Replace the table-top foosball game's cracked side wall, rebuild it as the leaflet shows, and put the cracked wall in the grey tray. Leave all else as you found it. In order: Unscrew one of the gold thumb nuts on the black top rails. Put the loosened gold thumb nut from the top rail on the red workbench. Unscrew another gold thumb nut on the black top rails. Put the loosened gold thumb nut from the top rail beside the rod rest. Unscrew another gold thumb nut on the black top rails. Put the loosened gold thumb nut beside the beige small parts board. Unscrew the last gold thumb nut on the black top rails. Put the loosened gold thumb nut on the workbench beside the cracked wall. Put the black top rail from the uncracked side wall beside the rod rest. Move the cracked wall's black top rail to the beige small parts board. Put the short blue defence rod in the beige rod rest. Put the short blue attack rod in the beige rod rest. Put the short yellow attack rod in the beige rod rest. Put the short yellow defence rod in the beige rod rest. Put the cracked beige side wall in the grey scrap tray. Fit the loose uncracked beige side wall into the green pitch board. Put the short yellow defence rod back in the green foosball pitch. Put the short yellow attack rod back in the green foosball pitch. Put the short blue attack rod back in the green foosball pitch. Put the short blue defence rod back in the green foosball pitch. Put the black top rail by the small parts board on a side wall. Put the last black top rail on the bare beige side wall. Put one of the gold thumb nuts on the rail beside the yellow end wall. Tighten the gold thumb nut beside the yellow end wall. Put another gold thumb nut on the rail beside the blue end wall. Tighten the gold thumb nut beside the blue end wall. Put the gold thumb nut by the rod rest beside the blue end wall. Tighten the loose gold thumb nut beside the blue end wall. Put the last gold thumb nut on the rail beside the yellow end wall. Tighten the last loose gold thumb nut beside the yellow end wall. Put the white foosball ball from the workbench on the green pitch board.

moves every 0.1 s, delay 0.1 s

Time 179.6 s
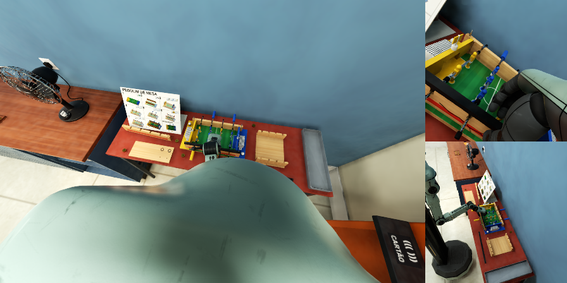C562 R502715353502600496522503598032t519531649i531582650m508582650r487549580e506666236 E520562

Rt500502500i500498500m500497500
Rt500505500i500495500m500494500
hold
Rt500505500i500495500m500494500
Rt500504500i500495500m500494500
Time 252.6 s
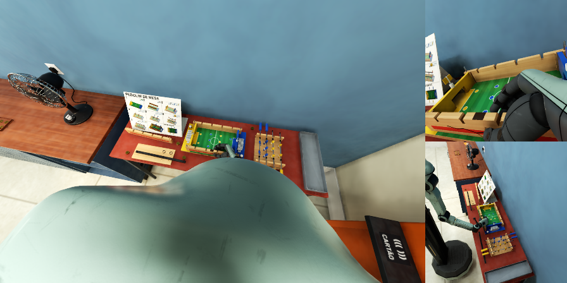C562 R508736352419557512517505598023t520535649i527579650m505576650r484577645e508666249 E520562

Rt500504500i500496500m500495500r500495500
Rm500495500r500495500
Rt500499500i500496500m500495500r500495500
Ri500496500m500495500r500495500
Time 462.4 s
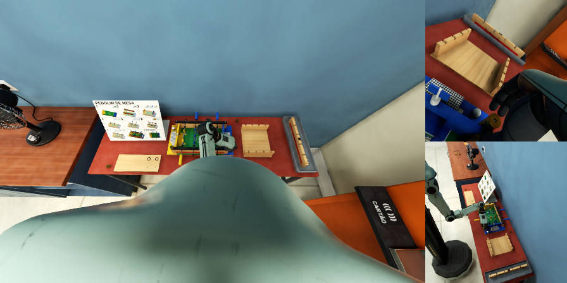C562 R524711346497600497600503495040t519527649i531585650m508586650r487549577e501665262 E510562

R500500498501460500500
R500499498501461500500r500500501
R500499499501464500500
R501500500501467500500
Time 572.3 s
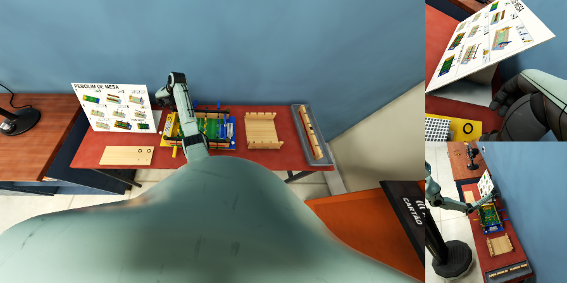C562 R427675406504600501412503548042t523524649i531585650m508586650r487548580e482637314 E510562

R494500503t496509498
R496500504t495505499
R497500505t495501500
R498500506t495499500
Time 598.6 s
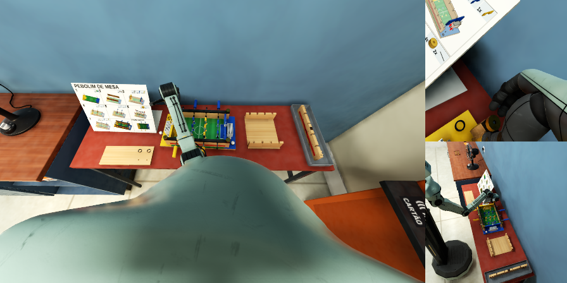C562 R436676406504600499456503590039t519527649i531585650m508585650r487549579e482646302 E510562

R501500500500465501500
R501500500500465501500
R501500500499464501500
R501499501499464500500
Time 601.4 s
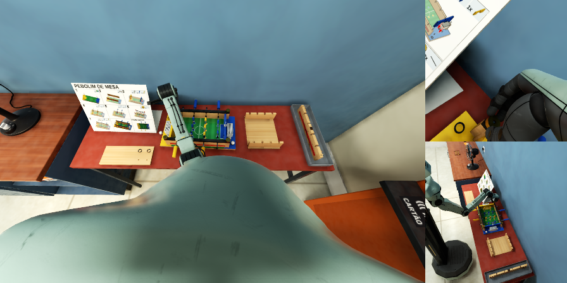C562 R437676405502600497492503600016t517538648i531572649m508574650r486552567e478647299 E510562

R500501500500536499500t507513496
R501500500500530499500
R501500500500515499500t509513496m499491496
hold
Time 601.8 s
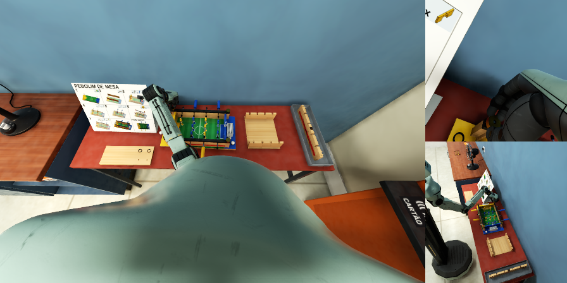C562 R438676404501600497531503595016t516538648i531572649m508575650r486552567e472644300 E510562

R501500499500501499500
hold
R501500500
R501500500499507500500t510513497
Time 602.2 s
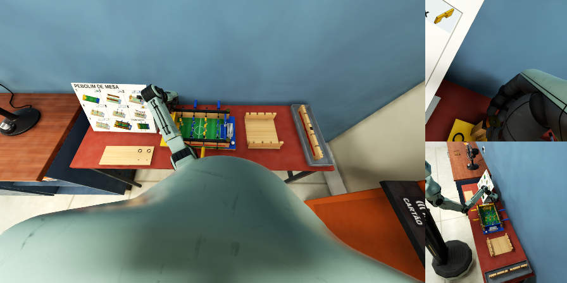C562 R438676404502600497532502595016t517538647i531572649m508575650r486552567e472644300 E510562

R501500500499521500500
R501500500500524500500t506507499i499497499m500495498
R502501500500514499500t498501500i500499500m500499500
Rt493498500i500501500m500501500
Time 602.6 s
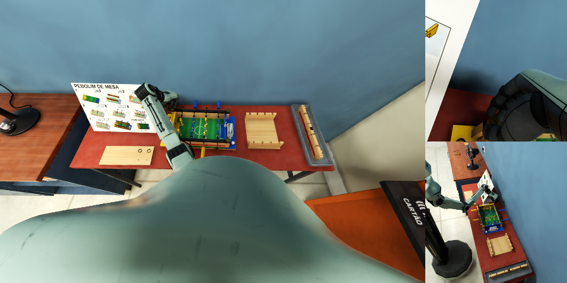C562 R438676404500600497555502584016t523538648i531571649m508575650r486552567e467640303 E510562

Ri500502500
R502501498499500500500t496499499
Ri500501500m500501500
R500500500t499497499i500504500m500504500
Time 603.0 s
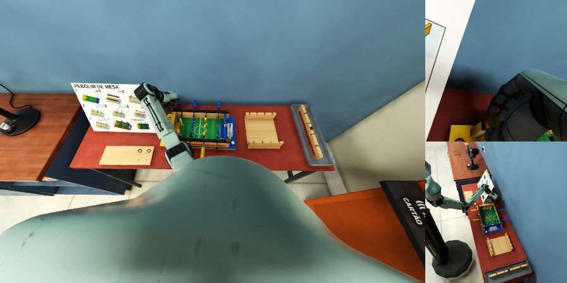C562 R438676403501600496556503583021t517535648i532574650m508576650r486552567e467640303 E510562

Rt500491500i500511500m500509500r500498505
Rt502490501i499512500r500496508
Rt502494501i499507500r500497509
Rt502499501r500499507
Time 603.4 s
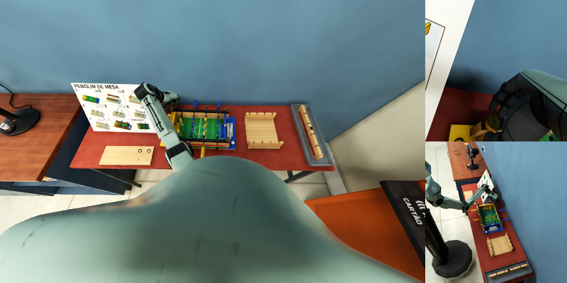C562 R438676403501600496556503583040t518526648i531586650m508585650r486548574e467640303 E510562

Rr500500505
hold
hold
R500500500500484500500
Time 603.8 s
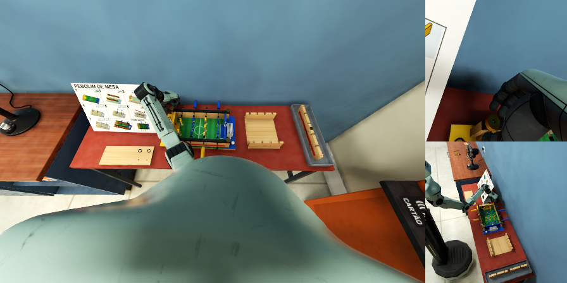C562 R438676403501600496555503583040t519527649i531586650m508585650r486548579e467640303 E510562

R499500500500468500500
R501500499500463500500
R502499499500464501500
R501500500500465501500
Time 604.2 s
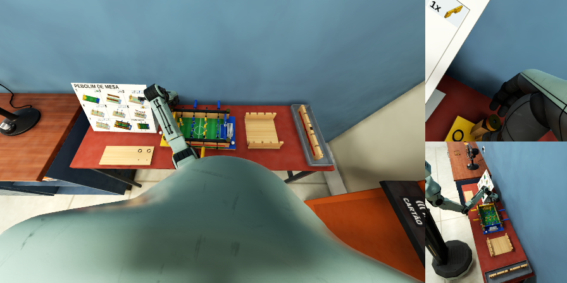C562 R437676405503600496507503600040t519527649i531586650m508585650r486548579e475646300 E510562

R500500501501465501500
R500500501501467501500t500503500m500498500
R501500500500480501500t500506500i500496501m500494500
Rt500509500i500493501m500491500
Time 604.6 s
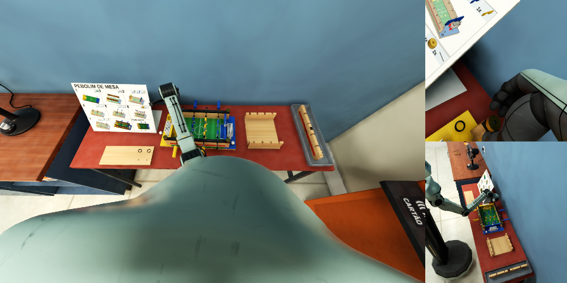C562 R436676406504600499464503593036t519529649i531585650m508583650r486548579e481647301 E510562

Rt500510500i500490500m500489500
R500500500500501500500t500505500i500494500m500494500
R500500500t500499500i500493500m500496500
R500500500500503500500t501504498i500498499m500498498
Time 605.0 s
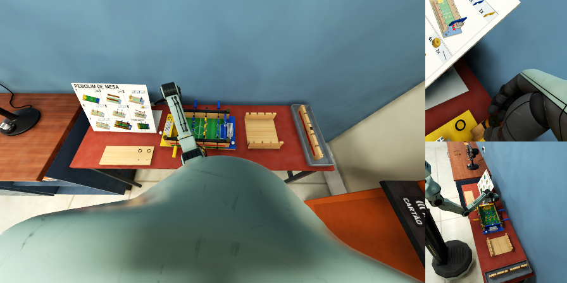C562 R436676406504600498465503593022t519535649i531576650m508575651r486548579e481647301 E510562

R500501500500515500500t501511497i499497498m500495497r500500497
R500501500500528500500t502517496i499496498m500493497
R499500499500534500500t502516496i499495499r500500496
R499500500500535500500r500500497
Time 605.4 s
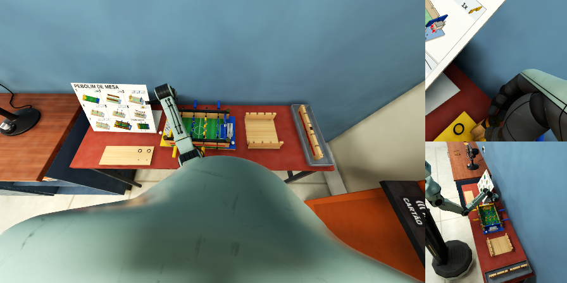C562 R437676405502600497499503600018t518538648i530573649m508576650r486548576e477647299 E510562

R500500500500534499500m499490496r500500497
R500499500500522499500r500501497
R500499500500509499500t506513496i499495498r500501497
hold
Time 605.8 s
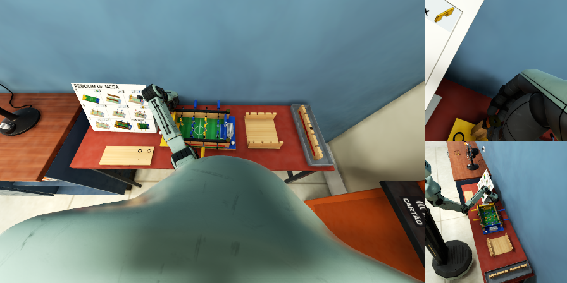C562 R438676404501600496531503595016t515539648i531573649m508575650r486549573e472644300 E510562

Rt508513496r500501497
R501499500500502500500
R500499500500513500500t508513497r500501497
R500499500500525500500t507510498i499497499m500493497
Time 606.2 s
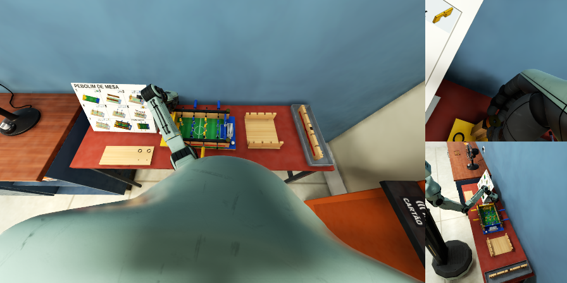C562 R438677404501600496535503594016t516539648i531573649m508575650r486550570e471644300 E510562

R501500500500520499500t503504499i499499500m500497499r500500501
R500500500500508499500t500501500i500499500m500501500
R499500500500502500500t501500500i500500499
Rt501500500m500501500
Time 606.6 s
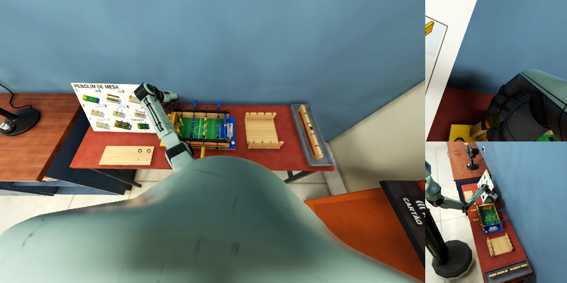C562 R438676403501600496555503583020t514537648i531574649m508576650r486550570e467640303 E510562

Rt501500500i500501500m500501500
Rt501498499i500502500m500503500
Rt502493500i500507501m500508500r500499502
Rt504489500i500509501m500509500r500498506
Rt503492501m500506500r500499506
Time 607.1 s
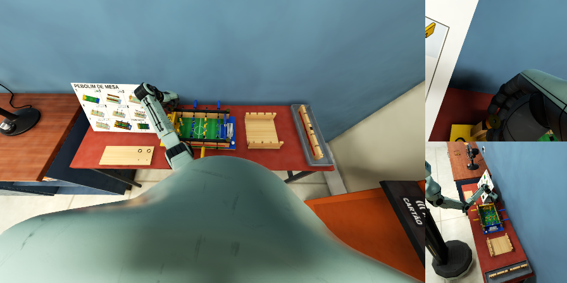C562 R438676403501600496555503583029t516532648i531579649m508581650r486550571e467640303 E510562

Ri499504500r500499506
Rr500500504
Rt501501500
Rr500500502
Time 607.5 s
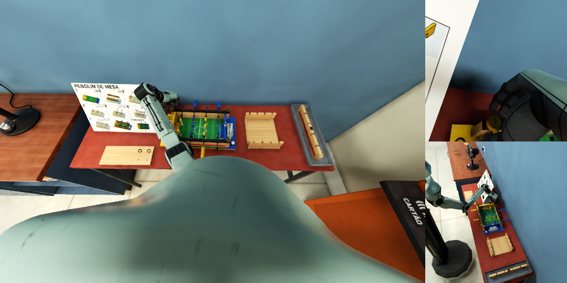C562 R438676403501600496555503583040t518526649i531585650m508585650r486548578e467640303 E510562

hold
hold
R500490499
R498482497500499500500t500501500i500499500m500498500
R493485490500495499500m500499500
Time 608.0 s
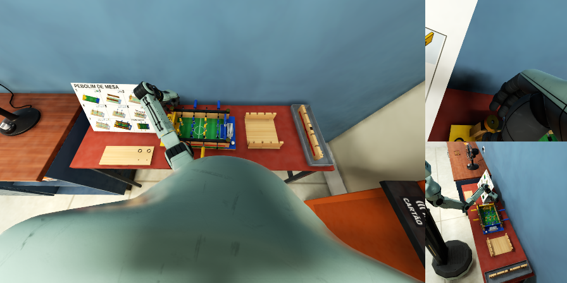C562 R437672403501600496555503584039t519527648i530585650m508585650r486548580e466639303 E510562

R489494480500491497500t501504500m500497499r500500499
R484502469501487496500t500501500m500498500r501500500
R479506462501483495500m500499500
R477507460501482495500t500505499i500497499m500497499r500500499
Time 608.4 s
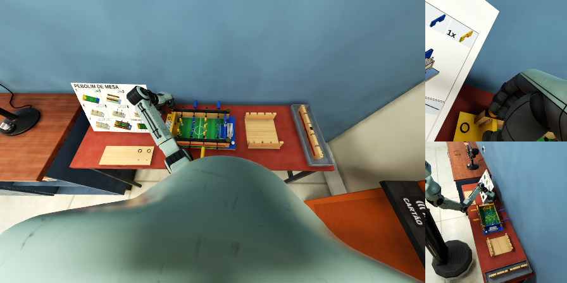C562 R430672391507600498538499593035t519529648i530584650m508583650r487548580e467646294 E510562

R478508462501482495500t500501500i500499500m500499500r499500500
R481510466500483496500i500501500
R484511471500485496500t500504499i500498500m500498499r500500499
R488516476500486496500t500499500i500500501m501500500r500500501
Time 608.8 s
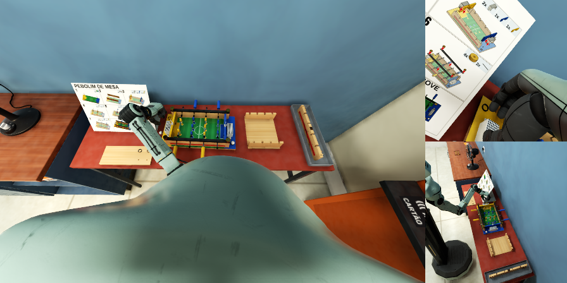C562 R422676377514599503513495599032t519531648i530583650m508581649r486548579e469653282 E510562

R491521481500488497500t500501500i500501500m500499500
R494523489500493499500t500505500i500499500m500497500r500500499
R496522496t500500501m499500500r501500500
R497520500t501505499i500495499m500498499r500500498
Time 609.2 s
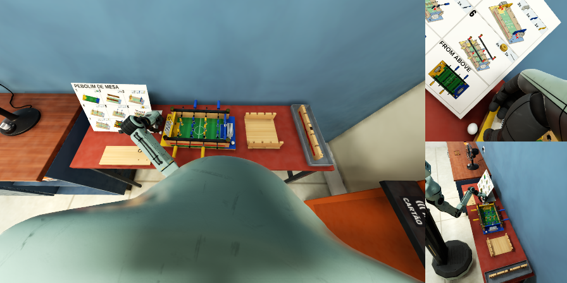C562 R418685372517598505501495600026t520535648i530582650m508579649r487548579e472656276 E510562

R498517501t500496501i500500501m500503501r500500501
R499510500i500501501
Rm500502501
Rt500498500
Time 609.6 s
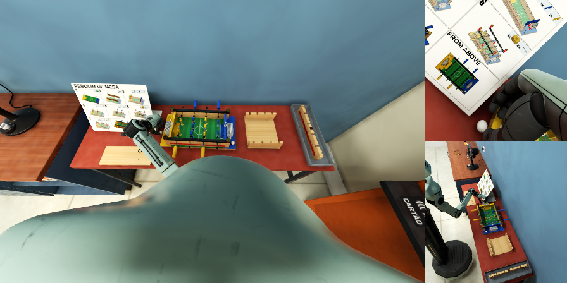C562 R418690372516599505501495600031t520532649i530582650m508581650r487548580e472657276 E510562

hold
R499501500i500499500
R498506499
R496511499t500501500
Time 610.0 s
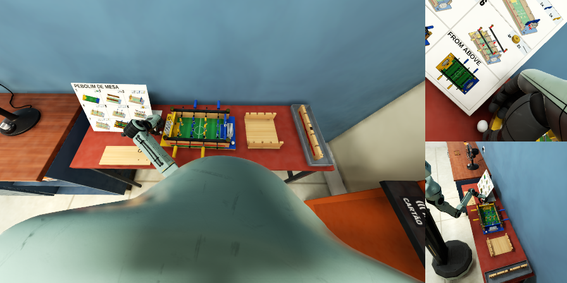C562 R417690372516599505501495600031t519531649i530581650m508581650r487548580e472657276 E510562

R497514499
R498514499
R499512499500499500500
R500509499t500502500i500497500m500498500
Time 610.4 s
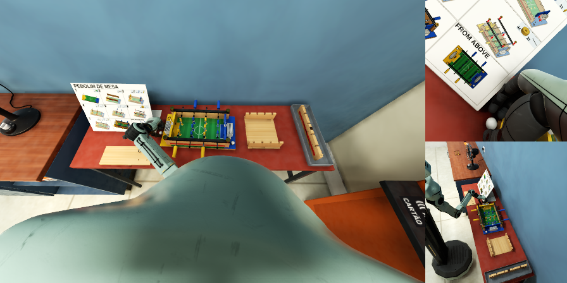C562 R416696371516599505501495600030t520532649i530580650m508581650r487548580e472657275 E510562

R500505500500500500500t500505500i500494500m500495500
R500502501i500493500m500495500
Rt500505500i500493500m500495500
R501501501t500505500m500495500
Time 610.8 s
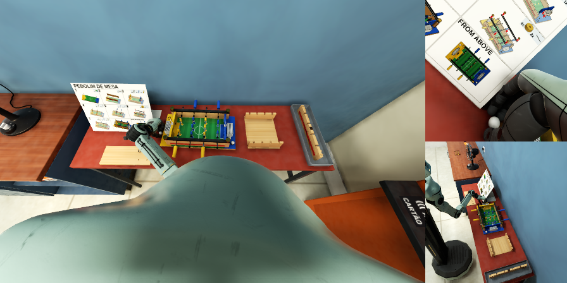C562 R416698371516599505501495600020t519535649i530573651m508576650r487548580e472657275 E510562

Rt501505500m500495500
Rt501502499i500499499m500499499
Rt501506498i500496498m500498498r500500499
Rt501511497i500494498m500496498r500500496
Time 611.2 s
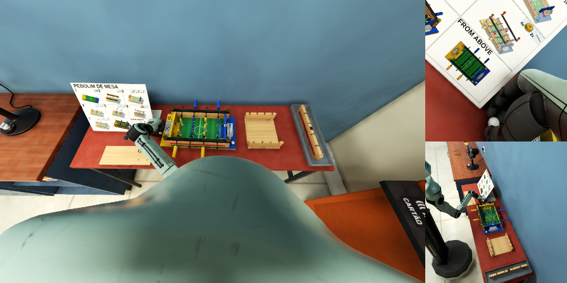C562 R416698371516599505501495600015t519538649i530570650m508574649r487548580e472657275 E510562

R500501501t501513496i499493498m500494498
Rt500508498i499496499m500496499r500500496
Rr500500497
Rr500500497
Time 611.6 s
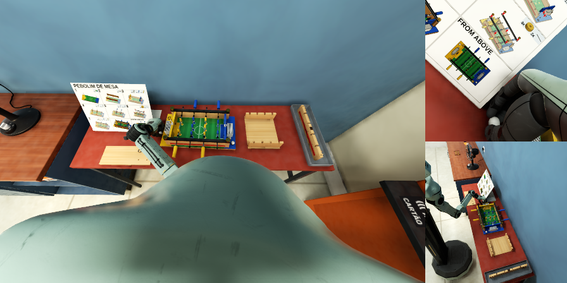C562 R416698371516599505501495600013t519539648i530569649m508573650r487548575e472657275 E510562

R500499500r500501497
R501492500r500501497
R502484499
R502480499t501507498r500501497
